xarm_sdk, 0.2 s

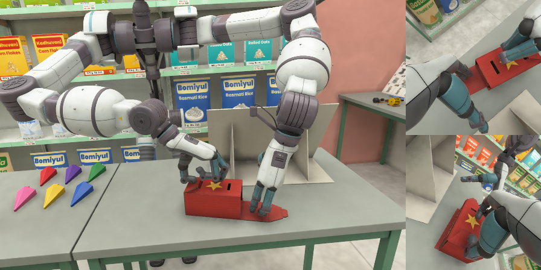R 658 202 84, 2 9 -100, 27 96 9, 27, tips 24 25 132, 25 91 135, 9 54 93. L 661 360 66, -61 -7 -79, -77 32 56, 119, tips 21 14 152, 30 -130 154, 6 -131 154. Base. Camera 1286 174 463, -94 4 -34, 7 100 -6
right.set_servo_cartesian([657.9, 201.5, 83.7, 174.6, 0.0, 164.4])
right.set_gripper_position(194)
right.move_thumb(24.3, 25.0, 132.3)
right.move_index(24.7, 90.8, 134.9)
right.move_middle(8.7, 54.3, 93.0)
left.set_servo_cartesian([661.2, 359.8, 65.7, 144.8, -14.3, -102.5])
left.set_gripper_position(850)
left.move_thumb(21.4, 13.7, 151.9)
left.move_index(29.9, -129.6, 153.6)
left.move_middle(5.7, -131.0, 154.3)
base.move(0.0, 0.0, 0.0)

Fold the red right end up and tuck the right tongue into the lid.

right.set_servo_cartesian([659.0, 202.2, 82.9, 174.5, -0.2, 164.5])
right.set_gripper_position(197)
right.move_thumb(25.3, 25.0, 133.3)
right.move_index(24.2, 90.7, 134.7)
right.move_middle(8.8, 54.4, 92.5)
left.set_servo_cartesian([659.1, 359.9, 58.8, 143.1, -14.9, -102.4])
left.move_thumb(21.3, 13.5, 151.9)
left.move_middle(6.6, -141.7, 152.5)
base.move(0.1, 0.1, 0.0)
